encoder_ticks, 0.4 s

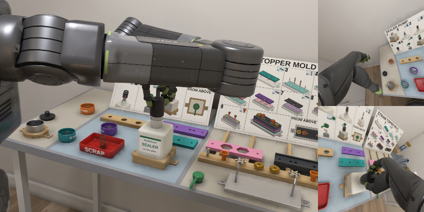R joints 56 82 -55 134 50 -101 100, 359 -407 188, 1 0 -100, 58 -82 1, 33, tips 15 22 124, 24 69 125, 6 70 125, -10 43 56, -22 41 51. L joints 103 -8 -50 68 46 -115 56, 499 -81 471, 0 0 -100, -100 0 0, 96, tips 15 12 123, 21 -106 124, 4 -106 125, -13 -107 122, -28 -104 102. Torso joints 315. Camera -523 -413 516, 93 0 -36, 2 -100 5
2688,2987,1418,3568,2613,904,3188,33,15,22,124,24,69,125,6,70,125,-10,43,56,-22,41,51,3224,1954,1482,2820,2574,735,2690,96,15,12,123,21,-106,124,4,-106,125,-13,-107,122,-28,-104,102,315

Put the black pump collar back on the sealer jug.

2687,2984,1418,3568,2611,898,3193,33,15,21,124,24,70,125,6,71,125,-10,44,56,-21,41,51,3224,1954,1482,2820,2574,734,2690,96,15,12,123,21,-106,124,4,-106,125,-13,-107,122,-28,-104,102,315
